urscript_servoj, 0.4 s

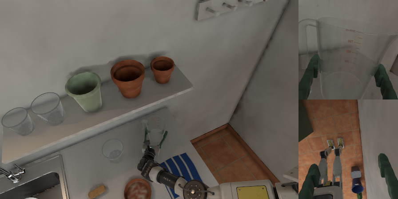R joints 169 19 -140 89 -84 63 133, 482 -291 470, -17 0 -99, 0 -100 0, 124. L joints 59 47 -47 33 -26 57 -143, 706 530 60, 76 -63 -14, -63 -77 0, 115. Torso joints 536. Camera 131 794 1148, 59 -24 -77, -42 -91 -5
servoj([2.9432, 0.3229, -2.4401, 1.5453, -1.4651, 1.1011, 2.3148]) # right
rq_move(0) # right
servoj([1.0306, 0.8269, -0.8158, 0.5835, -0.4546, 0.9951, -2.5000]) # left
rq_move(18) # left
set_torso([0.536])

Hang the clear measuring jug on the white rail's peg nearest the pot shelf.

servoj([2.9448, 0.3252, -2.4385, 1.5486, -1.4652, 1.1000, 2.3170]) # right
servoj([0.9842, 0.8718, -0.7450, 0.6968, -0.4755, 0.9312, -2.4894]) # left
rq_move(38) # left
